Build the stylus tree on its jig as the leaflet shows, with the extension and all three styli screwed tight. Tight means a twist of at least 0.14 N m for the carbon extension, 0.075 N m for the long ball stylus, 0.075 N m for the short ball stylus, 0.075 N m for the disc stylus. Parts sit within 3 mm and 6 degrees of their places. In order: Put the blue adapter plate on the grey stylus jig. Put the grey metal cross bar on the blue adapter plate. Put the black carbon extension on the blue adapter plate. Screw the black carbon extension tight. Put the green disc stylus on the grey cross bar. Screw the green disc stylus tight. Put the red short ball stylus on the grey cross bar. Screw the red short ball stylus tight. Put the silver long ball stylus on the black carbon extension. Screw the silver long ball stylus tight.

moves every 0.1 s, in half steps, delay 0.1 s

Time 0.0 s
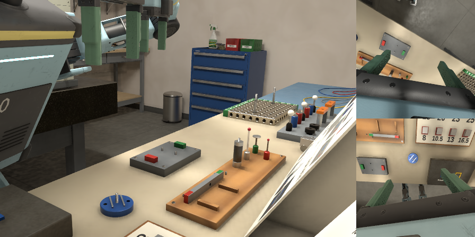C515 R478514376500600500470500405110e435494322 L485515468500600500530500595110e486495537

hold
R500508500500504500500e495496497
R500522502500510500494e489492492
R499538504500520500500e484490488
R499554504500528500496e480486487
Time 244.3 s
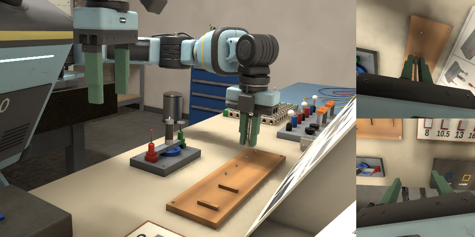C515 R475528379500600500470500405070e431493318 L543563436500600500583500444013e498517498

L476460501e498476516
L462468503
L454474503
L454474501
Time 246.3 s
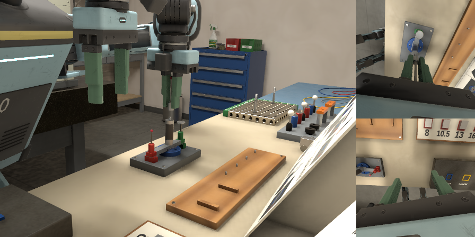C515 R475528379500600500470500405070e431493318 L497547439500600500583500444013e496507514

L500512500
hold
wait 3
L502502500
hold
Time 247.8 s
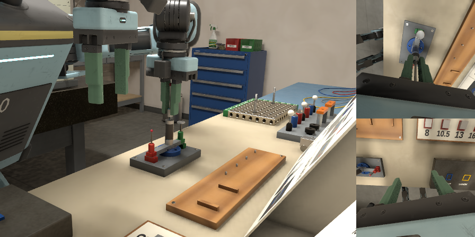C515 R475528379500600500470500405070e431493318 L497549438500600500583500444013e496509514

L500502502
L500504502
L500504500
hold
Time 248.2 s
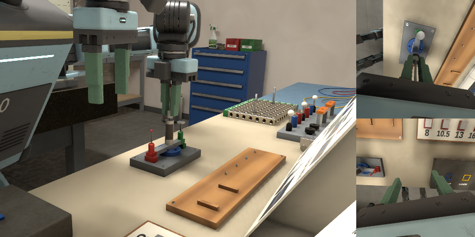C515 R475528379500600500470500405070e431493318 L497550439500600500583500444013e496509514

L500502500
L500504500
hold
L500502500
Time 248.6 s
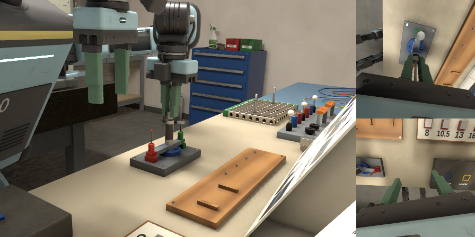C515 R475528379500600500470500405070e431493318 L497551439500600500583500444013e496510514

L500502498
hold
L500504500
hold
L500500500
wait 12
L500500500500502500500
L500500500500514500500
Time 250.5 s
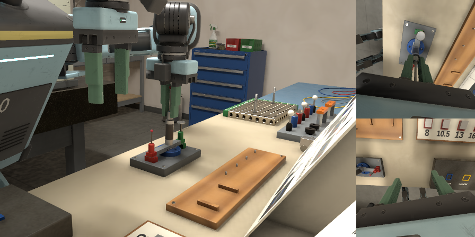C515 R475528379500600500470500405070e431493318 L497551439500600500583500444013e496510514

L500500500500526500500
L500500500500530500500
L500500500500530500500
L500500500500530500500
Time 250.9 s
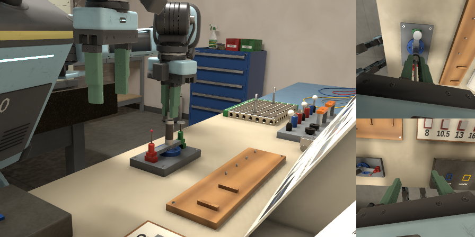C515 R475528379500600500470500405070e431493318 L497551439500600500572500430013e497510514

L500500500500532500500
L500500500500532500500
L500500500500530500500
L500500500500530500500
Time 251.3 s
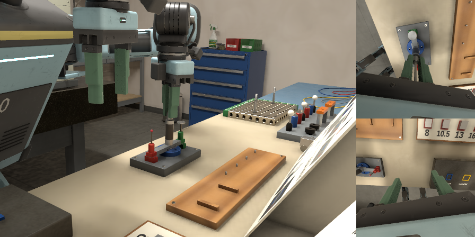C515 R475528379500600500470500405070e431493318 L497551439500600500551500414013e497511514

L500500500500530500500
L500500500500530500500
L500500500500530500500
L500500500500532500500
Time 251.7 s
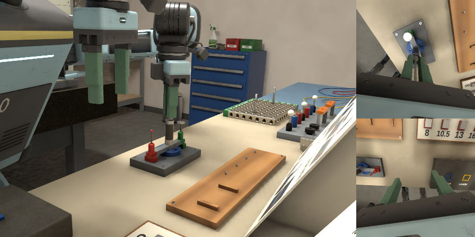C515 R475528379500600500470500405070e431493318 L497551439500600500530500405013e497512514

L500500500500532500500
L500500500500530500500
L500500500500530500500
L500500500500530500500
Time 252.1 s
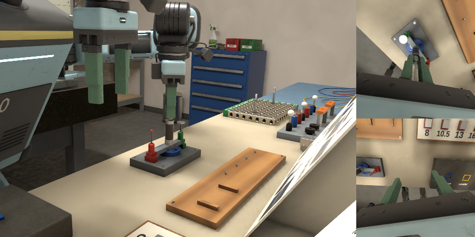C515 R475528379500600500470500405070e431493318 L497551438500600500507500400013e497513514

L500500500500528500500
L500500500500516500500
hold
hold
